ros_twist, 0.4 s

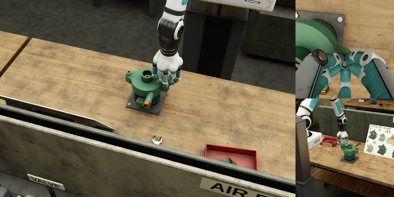R 479 -118 135, 0 0 -100, 76 65 0, 13, tips 0 -15 147, 14 -5 147, 9 11 146, -7 12 147, -14 -4 146. Base. Camera 1366 54 1090, -62 -17 -76, -27 96 1

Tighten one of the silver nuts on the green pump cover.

twist: {linear: {x: 0.001, y: 0.002, z: 0.000}, angular: {x: -0.01, y: 0.00, z: -1.98}}
gripper: {position: 0.001}
thumb: {thumb_x: 0.000, thumb_y: 0.000, thumb_z: 0.000}
index: {index_x: 0.000, index_y: 0.000, index_z: 0.000}
middle: {middle_x: 0.000, middle_y: 0.000, middle_z: 0.000}
ring: {ring_x: -0.004, ring_y: 0.000, ring_z: 0.001}
little: {little_x: 0.000, little_y: 0.000, little_z: 0.000}
cmd_vel: {linear: {x: 0.000, y: 0.000}, angular: {z: 0.000}}
